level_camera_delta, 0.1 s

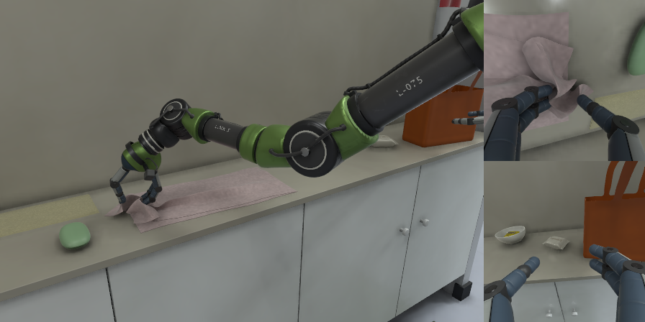R 708 284 1128, -51 24 83, 85 0 53, 72, tips 0 -45 145, 12 44 147, -12 44 147. L -271 394 810, -29 95 10, -89 -23 -39, 36, tips 0 27 146, 12 -26 147, -12 -26 147. Camera 436, 0 35 94, 100 1 0

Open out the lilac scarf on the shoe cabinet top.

R500500500t500500500i500500500m500500500 L505471495503494493514t500507500i500493500m500493500
